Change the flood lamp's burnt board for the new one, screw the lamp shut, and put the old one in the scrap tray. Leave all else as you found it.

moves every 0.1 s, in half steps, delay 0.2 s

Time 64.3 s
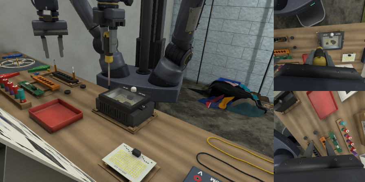C526 R423551424500600500411500454039e417478500 L478537403500600500558500419033e551479433

L502516502500498500500
L500512502500452500500e492494512
L500508502500408500500
L500510502500386500500
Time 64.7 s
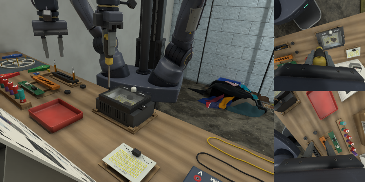C526 R423551424500600500411500454039e417478500 L478539403500600500563500423033e550478434

L500510502500380500500
L500510500502376500500
L502510500502380500500
L502510500500378500500
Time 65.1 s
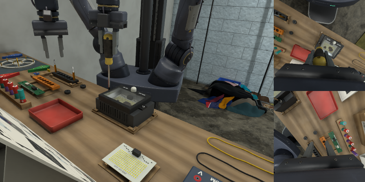C526 R423551424500600500411500454039e417478500 L478539404499600500600501495033e548476437

L502510500500378498500
L502510500500378498500
L504510499500378498500
L504510499500380498500
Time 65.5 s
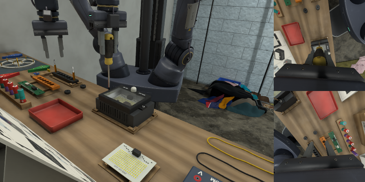C526 R423551424500600500411500454039e417478500 L477539404499600500567500574033e546475441

L504510499500384498500
L504510499500398498500
L504510499500416498500
L504510501500440498500
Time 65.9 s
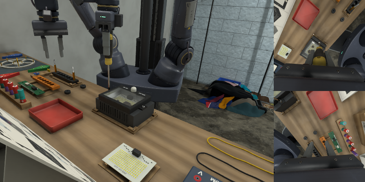C526 R423551424500600500411500454039e417478500 L477539403499600500493500600033e544474444

L504510501500462498500
L504510501500478498500
hold
hold
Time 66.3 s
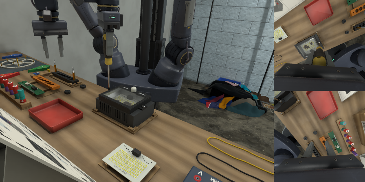C526 R423551424500600500411500454039e417478500 L477539403499600500462500592033e543473446

L504492501
L506476501500506498500
L508460498500544498500
L511456495500584500500
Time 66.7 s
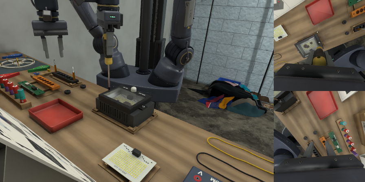C526 R423551423500600500411500454039e417478500 L477537403500600500463500593033e543473446

L532470479500604500500
L553486462500606500500e532500487
L567494451500608502500e538502488
L572496447500606500500
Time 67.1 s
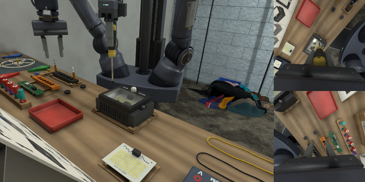C526 R423551424500600500411500454039e417478500 L484531398500600500531500595033e548474443

L576498446498606500500
L572498447500608500500
L567500451500610500500
L556504457500608500500
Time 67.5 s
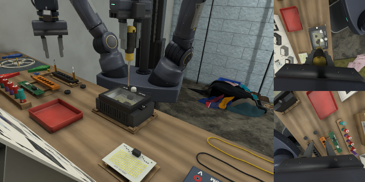C526 R423551424500600500411500454039e417478500 L500530387499600500590500545033e557475440

L541514471498610500500
L522524487498606500500
L508530498498584500500
L502528502500562500500
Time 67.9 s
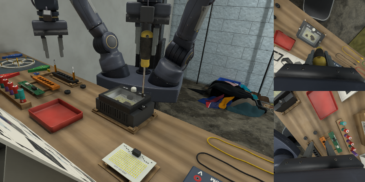C526 R423551424500600500411500454039e417478500 L509534380500600500595500468033e562477437

L502516502500534500500
L502504502500512500500
L500500502
hold
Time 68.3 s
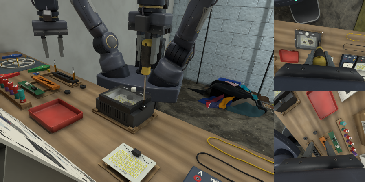C526 R423551424500600500411500454039e417478500 L509538380500600500581500441033e563477436

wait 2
L500502502
L500508500
L502512500
L502512500500492500500
L500508502500452500500
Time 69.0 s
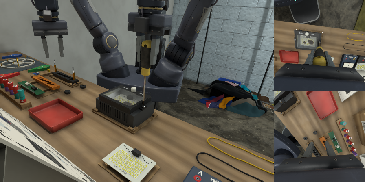C526 R423551424500600500411500454039e417478500 L509539380500600500581500441033e563478436

L500506502500408500500
L500506502500386500500
L500506500500380500500
L500506500500382500500
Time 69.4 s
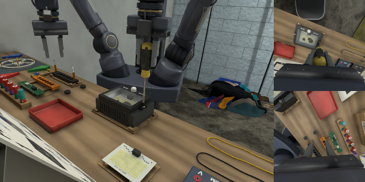C526 R423551424500600500411500454039e417478500 L509540380500600500598500482033e562477437

L500506500500382500500
L500506500500380500500
L500506500500382500500
L500504502500382500500
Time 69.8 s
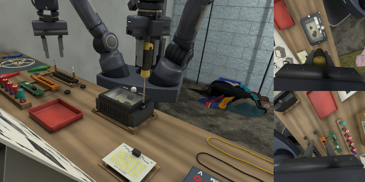C526 R423551424500600500411500454039e417478500 L508540380499600500577500563033e559476439

L500504502500384500500e480492513
L500504500500382500500
L500504500500380500500
L502504500500382500500
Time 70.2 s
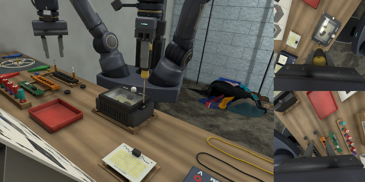C526 R423551424500600500411500454039e417478500 L508540379499600500502500600033e556474441

L502504502500382500500
L502504502500382500500
L502504502500382500500
L502504502500380500500
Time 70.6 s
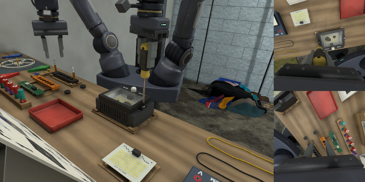C526 R423551424500600500411500454039e417478500 L508540379500600500425500567033e553473443

L502504502500380500500
L502504502500382500500
L502504502500382500500
L502504502500380500500
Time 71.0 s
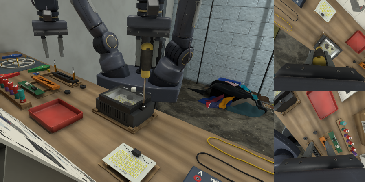C526 R423551424500600500411500454039e417478500 L508540378500600500401500486033e550473445

L502504502500380500500
L503504503500380500500
L501504504500382500500e471498517
L501504504500384500500
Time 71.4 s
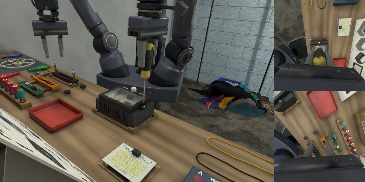C526 R423551424500600500411500454039e417478500 L509540379501600500447501415033e546472447

L501504504500380500500
L501504504500382500500
L500504502500384500500
L500504502500398500500
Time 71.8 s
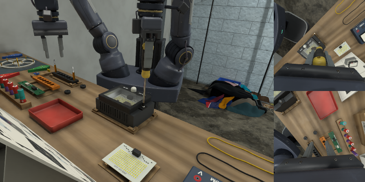C526 R423551424500600500411500454039e417478500 L509540379500600500529500404033e540472450

L500504502500420500500
L500504502500444500500e472504510
L500504502500462500500e468504513
L500504502498482500500
